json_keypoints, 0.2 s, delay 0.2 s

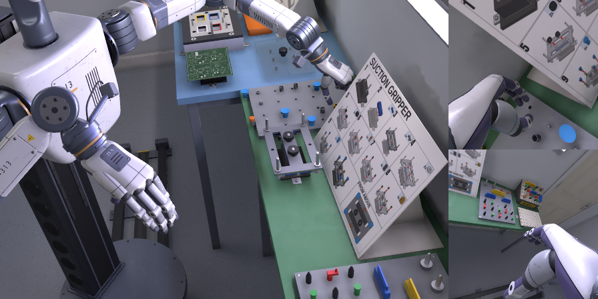R 477 -262 1129, 0 0 -100, 100 0 0, 96, tips 15 -12 123, 21 106 124, 4 106 125, -13 107 122, -28 104 102. L 602 461 895, -1 0 -100, -100 -7 1, 23, tips 16 -30 123, 23 -68 125, 6 -68 124, -10 -40 65, -21 -39 58. Base. Camera 934 -709 1754, -40 65 -64, 89 45 -10
{"right": {"points": [477.3, -262.2, 1248.7, 419.3, -262.3, 1128.6, 535.3, -262.4, 1128.7], "thumb": [15.0, -12.0, 123.1], "index": [21.1, 105.7, 124.2], "middle": [4.0, 106.2, 125.3], "ring": [-12.5, 106.7, 121.6], "little": [-28.1, 104.4, 102.2]}, "left": {"points": [603.8, 461.1, 1015.2, 581.1, 459.3, 895.5, 623.7, 462.5, 894.9], "thumb": [15.5, -30.2, 123.4], "index": [23.4, -68.1, 124.8], "middle": [6.4, -67.7, 124.4], "ring": [-10.2, -40.0, 64.8], "little": [-21.4, -39.0, 58.4]}, "base": [0.0, 0.0, 0.000]}

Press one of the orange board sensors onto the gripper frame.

{"right": {"points": [477.9, -262.3, 1248.7, 419.9, -262.3, 1128.7, 535.9, -262.3, 1128.7], "thumb": [14.9, -11.9, 123.1], "index": [21.1, 105.6, 124.3], "middle": [3.9, 106.2, 125.3], "ring": [-12.6, 106.7, 121.6]}, "left": {"points": [667.5, 501.9, 997.5, 643.8, 498.4, 877.5, 691.2, 506.3, 877.5], "thumb": [15.3, -25.8, 124.4], "index": [23.7, -68.9, 125.5], "middle": [6.4, -69.0, 124.8], "ring": [-10.1, -40.2, 65.9], "little": [-21.2, -38.5, 59.1]}}
